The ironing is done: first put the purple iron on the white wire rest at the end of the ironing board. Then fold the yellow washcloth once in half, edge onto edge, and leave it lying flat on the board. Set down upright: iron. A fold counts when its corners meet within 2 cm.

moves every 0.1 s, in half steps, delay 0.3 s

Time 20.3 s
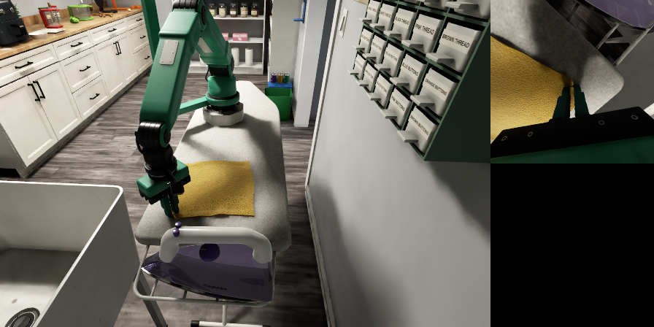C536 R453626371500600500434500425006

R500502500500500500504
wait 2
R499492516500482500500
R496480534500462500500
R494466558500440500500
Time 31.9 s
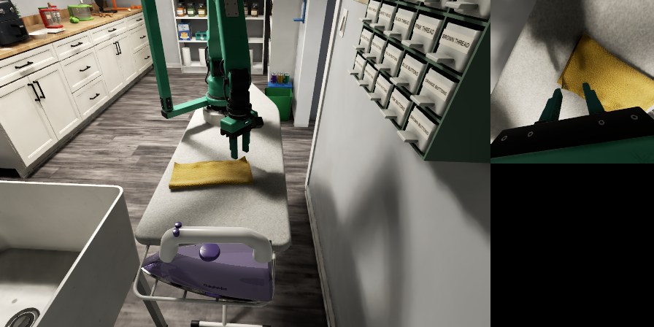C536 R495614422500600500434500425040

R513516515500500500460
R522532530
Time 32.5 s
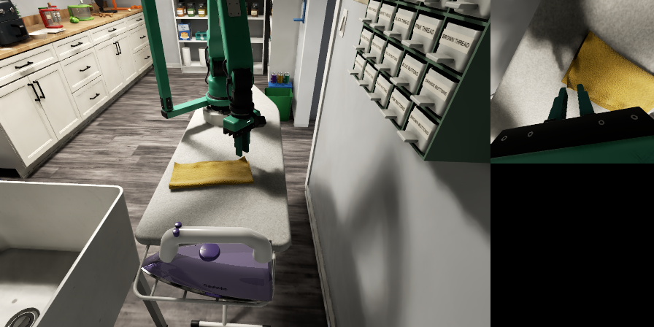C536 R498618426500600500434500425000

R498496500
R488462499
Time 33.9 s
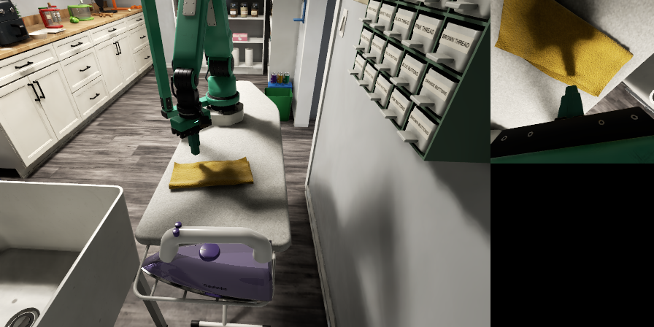C536 R456616423500600500434500425000

R476548498
R492538499
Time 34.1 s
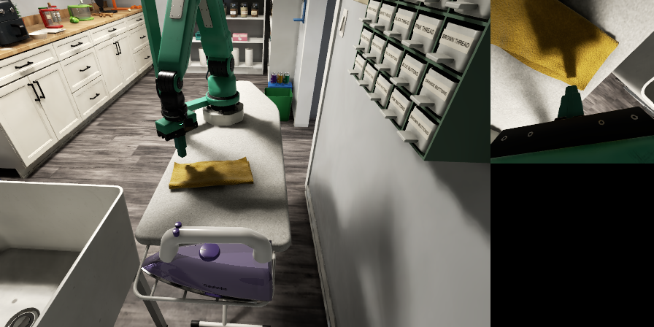C536 R447618422500600500434500425000

R498522500
hold
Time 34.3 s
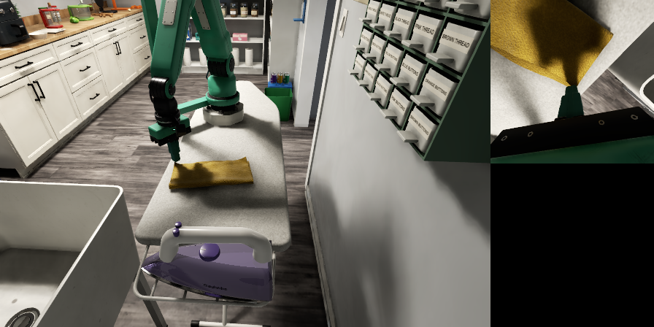C536 R444623422500600500434500425000

hold
hold
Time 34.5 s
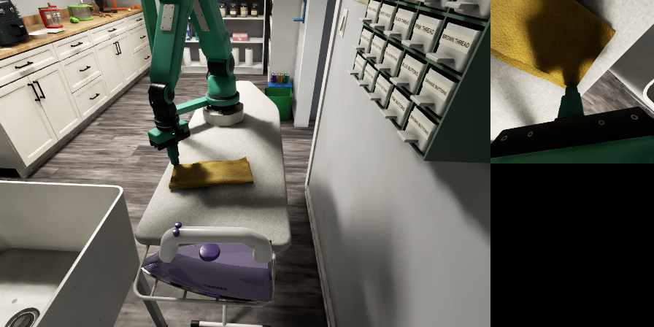C536 R444625422500600500434500425000

R500478500
R500454500500500500510
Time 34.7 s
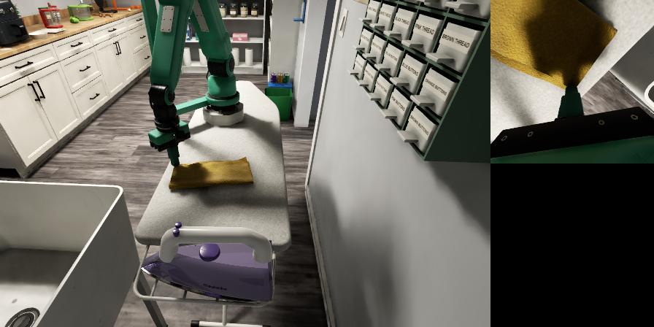C536 R444625422500600500434500425000

R496424502500500500508
R491404507500500500520
R485392513
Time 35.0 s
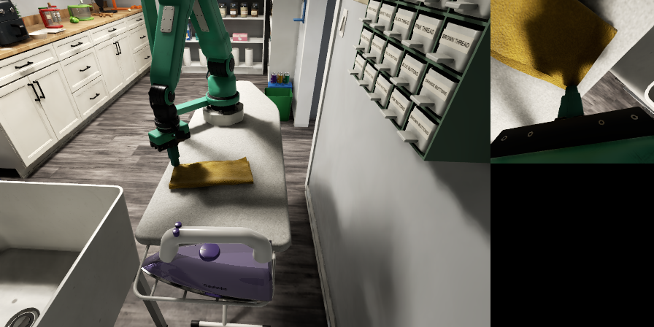C536 R444624422500600500434500425000

R485392517500500500521
R489402517
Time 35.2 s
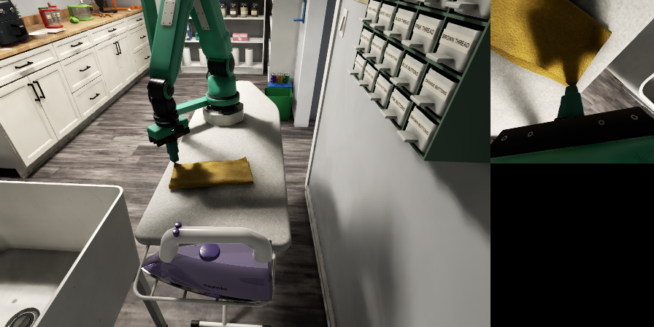C536 R444617422500600500434500425010

R495420514
R499448508
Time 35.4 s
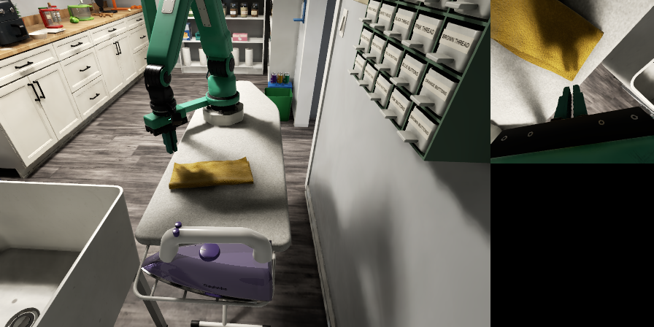C536 R443608423500600500434500425020

hold
hold
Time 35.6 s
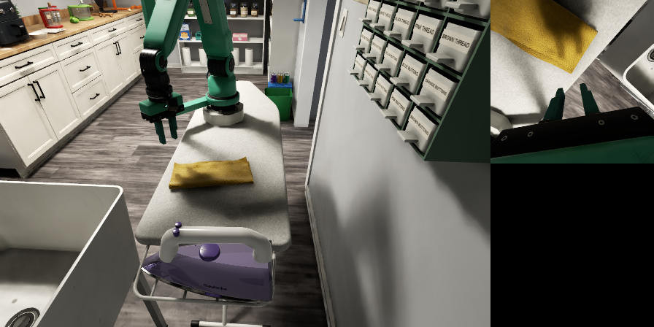C536 R442600425500600499434499425030

hold
hold
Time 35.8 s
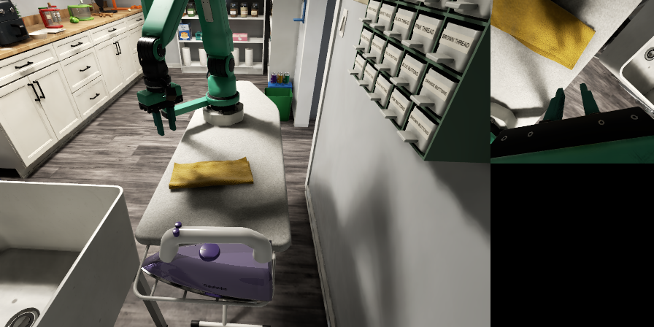C536 R442596425500600500434499425030

hold
hold
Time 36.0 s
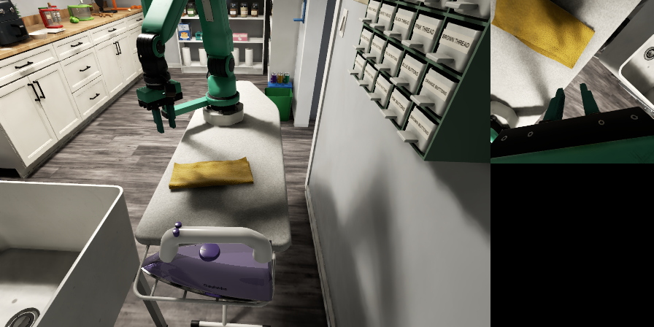C536 R442595425500600500434500425030

hold
hold
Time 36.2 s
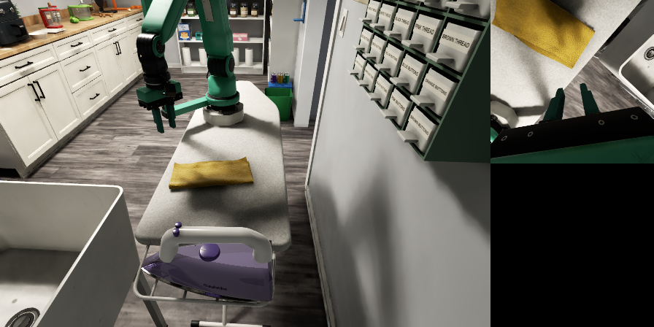C536 R442595425500600500434500425030

hold
hold
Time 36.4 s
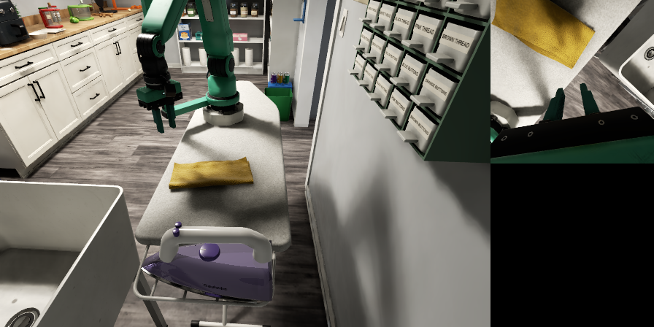C536 R442595425500600500434500425030

hold
hold
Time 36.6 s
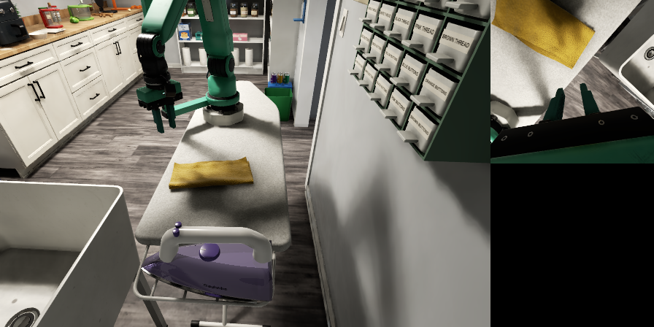C536 R442595425500600500434500425030

hold
hold
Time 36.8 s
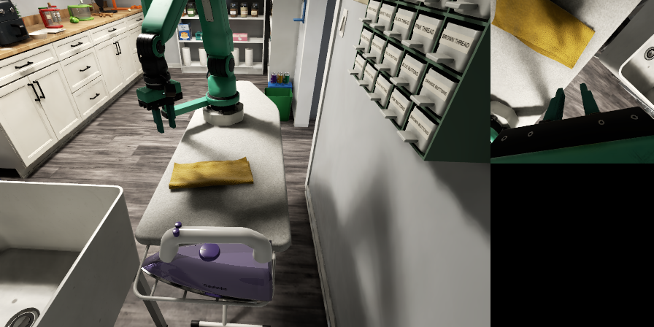C536 R442595425500600500434500425030

done
